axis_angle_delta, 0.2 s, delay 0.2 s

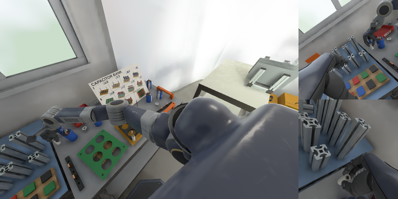R 659 128 67, -7 11 -99, 84 55 0, 9, tips 15 34 124, 24 59 125, 6 58 125, -10 40 59, -21 40 54. L 403 322 243, 13 -16 -98, -98 10 -15, 96, tips 15 12 123, 21 -106 124, 4 -106 125, -13 -107 122, -28 -104 102. Base. Head -48 45. Camera 89 -58 643, 48 -53 -70, -74 -67 0

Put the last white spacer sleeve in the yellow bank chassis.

right position: -1.5 -2.2 8.3; rotation: 0.21 0.21 0.95 1.2; gripper: 0.0; thumb: 0.1 1.5 -0.5; index: -0.2 -0.8 -0.3; middle: 0.0 -0.7 -0.4; ring: -0.1 0.1 -0.2; little: 0.0 0.2 -0.3
left position: 0.0 0.0 0.0
base: 0.0 0.0 0.0
